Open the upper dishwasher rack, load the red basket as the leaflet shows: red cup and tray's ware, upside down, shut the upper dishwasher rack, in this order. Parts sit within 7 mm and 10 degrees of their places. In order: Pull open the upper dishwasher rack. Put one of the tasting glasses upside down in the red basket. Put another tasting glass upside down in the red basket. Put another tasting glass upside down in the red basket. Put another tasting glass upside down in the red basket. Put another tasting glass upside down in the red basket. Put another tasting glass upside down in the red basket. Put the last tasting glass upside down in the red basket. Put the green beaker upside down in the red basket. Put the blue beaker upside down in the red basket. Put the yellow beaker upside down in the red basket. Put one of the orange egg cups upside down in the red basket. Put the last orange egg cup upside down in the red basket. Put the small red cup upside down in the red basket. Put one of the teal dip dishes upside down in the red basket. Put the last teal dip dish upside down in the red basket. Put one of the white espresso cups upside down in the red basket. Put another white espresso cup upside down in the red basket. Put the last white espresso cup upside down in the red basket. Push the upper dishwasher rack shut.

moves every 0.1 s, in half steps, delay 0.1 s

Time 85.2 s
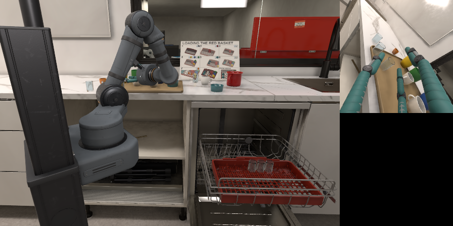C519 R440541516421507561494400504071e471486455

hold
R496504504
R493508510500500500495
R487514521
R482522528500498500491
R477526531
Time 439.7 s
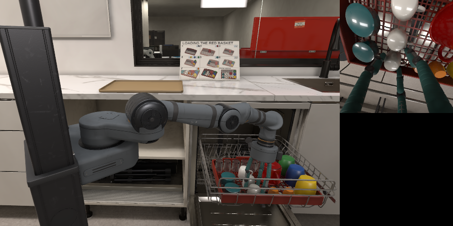C519 R593651432490599489560515578065e547565417

R501490501
R500478503501500501500
R500464503503498500500
R498450504510494499500
R493438501520490498500
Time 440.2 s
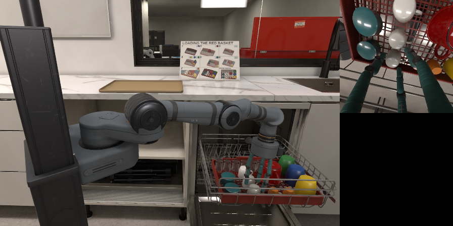C519 R593645433490599491559513579065e547561416

R486428497533484497500
R476418492543480495500e454466403
R471412484550476491500
R467412477555472489495
R466420461558472486500e437474384
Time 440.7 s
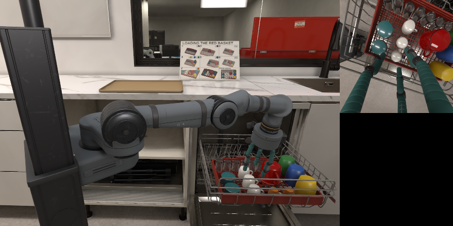C519 R587624431496597524544480588065e537552395

R467434451554474484489e441476391
R474460453540482487500
R481482460526488492500e480436444
R484494463520492495500e498404458
R501502501500500500500
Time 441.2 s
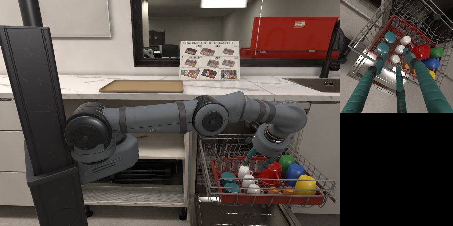C519 R581612422499584554525448581054e524546372

Re499500499
Re497512500
R499502501e497520500
Re497520500
Re497520500
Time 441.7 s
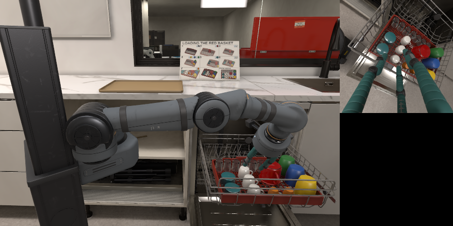C519 R582612421499584554525448581054e524544372

Re497520500
R500500500e501492501
hold
Re511448503
Re514440503
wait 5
Re522410506
Re522410506
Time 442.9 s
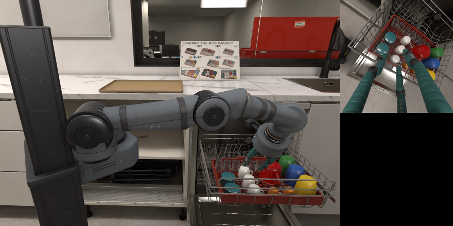C519 R582612421499584554526448581054e524543372

Re522410506
Re522410506
Re522410506
Re522410506
Re522410506
Re522410506
Re522410506
Re522410506
Re522410506
Re522410506
Re522410506
Re522410506
Re522410506
Re522410506
Re522410506
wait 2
R500498500500500500491
R503492500
R504484499
R507468499
R510456499
R511450500
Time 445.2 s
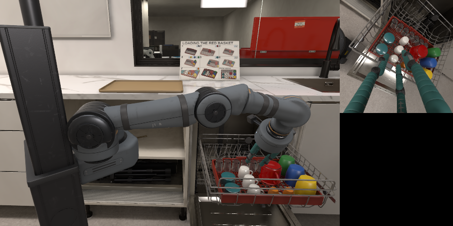C519 R583607421499584554526447581045e525540372

R511452500
R510464502
R506478500
R503490500
hold
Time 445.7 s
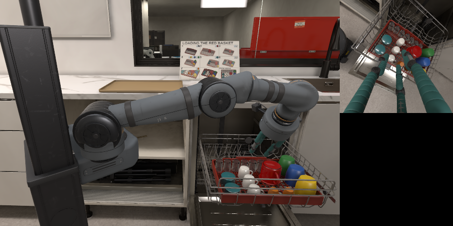C519 R585597421499584554526448581045e527534373

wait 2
R500502497
R500506489503498500500
R501512477503496500500
R502520468504494502500e515492481
R500524462507490502500e518482475
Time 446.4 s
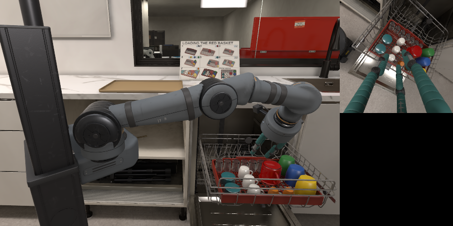C519 R585599419498583555524447581045e528535371

R497526453508490500500e518482469
R494526448510490499500e516486465
R487528446513490499500e517484462
R484526449516492496500e514484459
R479524451517492495500e512480461
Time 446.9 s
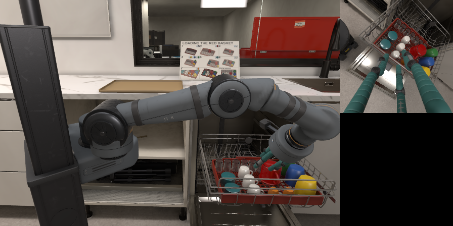C519 R584606406493578562517439578045e533530362

R474520455516494493500e512480464
R471518464517496492500e509480466
R468514469516498491500e506480469
R468508475514500489500e499482470
R468506484513500490500e496486476
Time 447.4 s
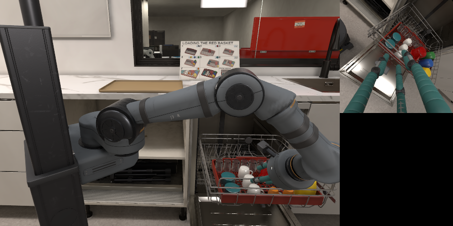C519 R577611395495567574509426567045e535525352

R472502488512500492500e499488482
R476502495509502492500e500490486
R480500497507502493500e497492489
R484498498506502494500e497494491
R492498500
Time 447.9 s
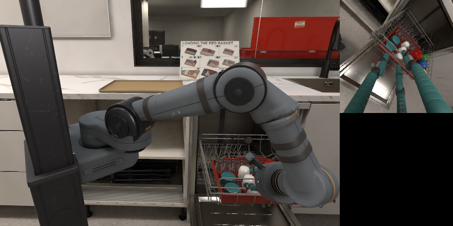C519 R570612392502559581503419559045e535522347

hold
hold
hold
R500506506
R500512514500500500493
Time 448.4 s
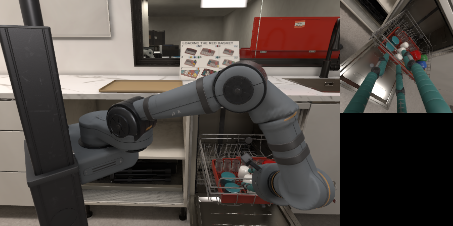C519 R569612392503558582502418557045e534521346

R501522530
R502532540500500500488
R504538548
R503540552
R503536550
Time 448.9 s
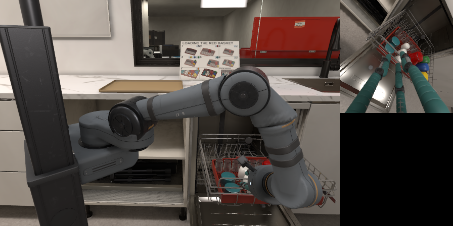C519 R569619400503557582502418557032e539525351

R502530542
R502524534499500499500
R501518527
R501510516
R501504507500500500468
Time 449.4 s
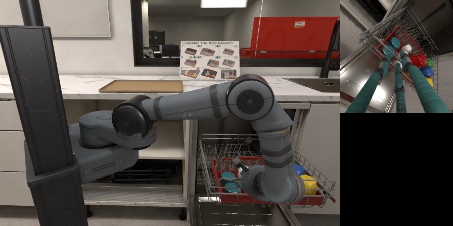C519 R569626411503557582502418557032e543530358

R500502503
hold
R500502500
hold
hold
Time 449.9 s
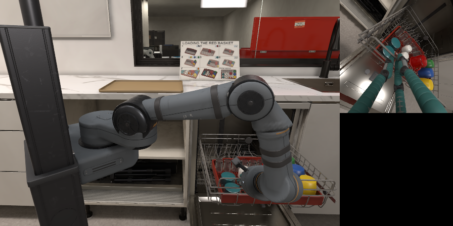C519 R569627412503557582502418557013e544531358

R500500511
R501500527
R503500552
R504500574
R505500592
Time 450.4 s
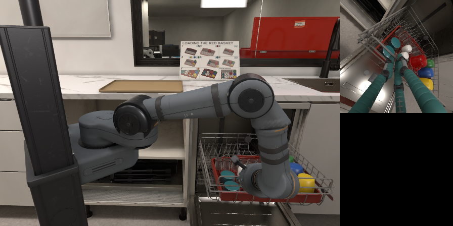C519 R570627417503558582502418558012e545530362

R506500602
R506500608
R506500605
R506500605
R506500605
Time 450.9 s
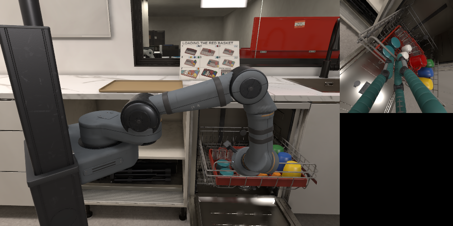C519 R570627443504558581502418558012e550528383

R506500605
R507500603
R506500602
R507500603
R506500605
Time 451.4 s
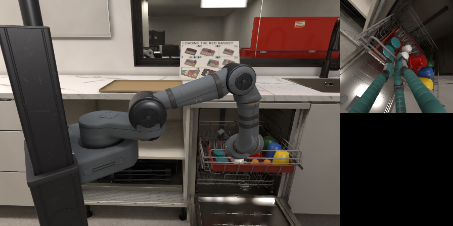C519 R571627471504558581502418558012e551528406

R506500605
R506500602
R506500602
R506500599
R506500594
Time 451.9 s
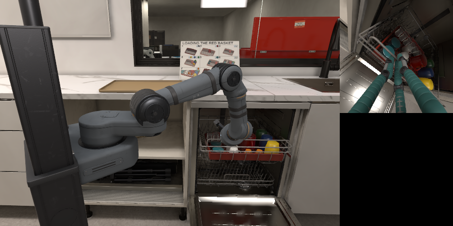C519 R572627499503558581502419558012e548530428

R506500582
R505500569
R504498548
R503498533
R504498518
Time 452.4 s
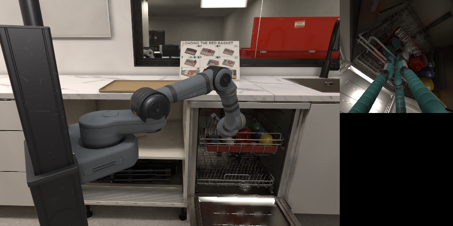C519 R573627520503558581502419558011e544534442

R503498511
hold
hold
R503498506503500500522
hold
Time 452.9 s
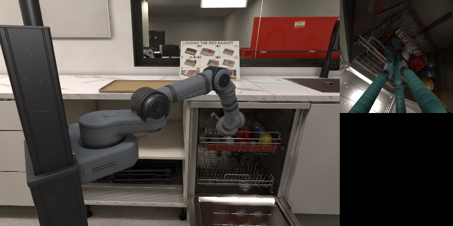C519 R573627522503558581502419558012e544535444

hold
hold
hold
hold
R500500494
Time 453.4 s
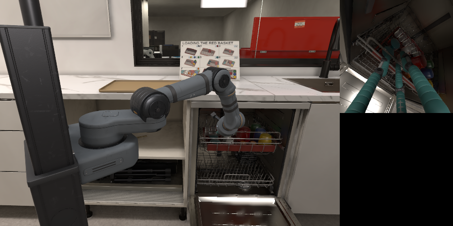C519 R573627523503557582502418557034e544535444

R500496492
R499488482
R498480472
R498472460500500500505
R497466450
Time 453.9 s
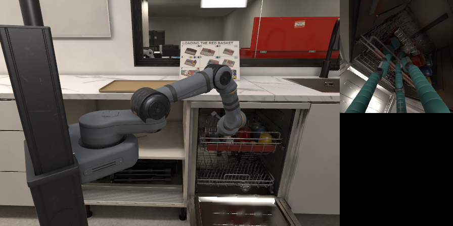C519 R573624518503557582502418557034e544532441

R497460442500498500514
R496456438
R496456438499498501518
R496460443
R497470456
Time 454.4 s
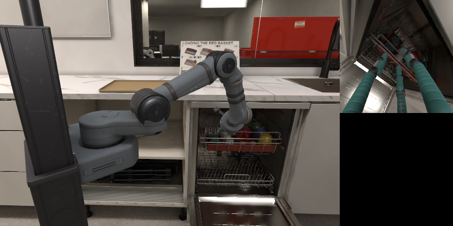C519 R572612502503558582502418558056e543520429

R499480470
R499490484
R499496493
hold
hold
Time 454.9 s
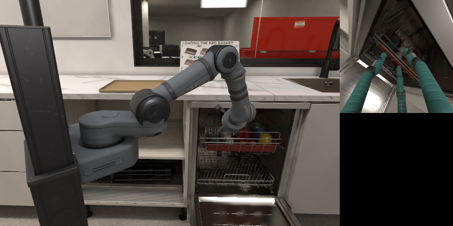C519 R572608496503558582502418558060e542515423

hold
hold
hold
hold
hold
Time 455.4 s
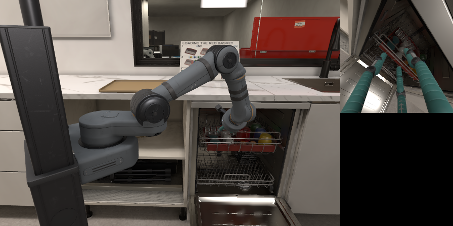C519 R572608496502558582502418558060e543515423

hold
hold
hold
hold
hold
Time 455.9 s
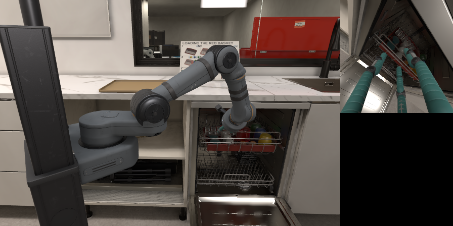C519 R572608496502558582502418558060e543515423

done
